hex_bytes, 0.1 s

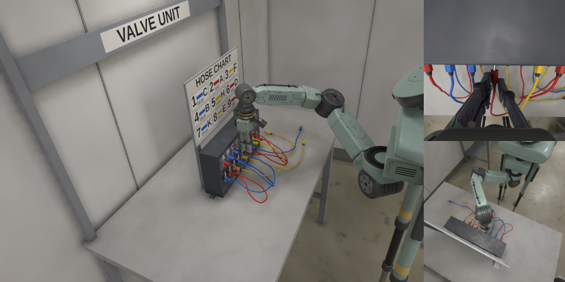R 67 760 1103, -1 100 0, 49 0 87, 13. Base. Camera 934, -6 54 84, 99 11 0

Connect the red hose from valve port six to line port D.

8207FF7FF800800800FF2800800800
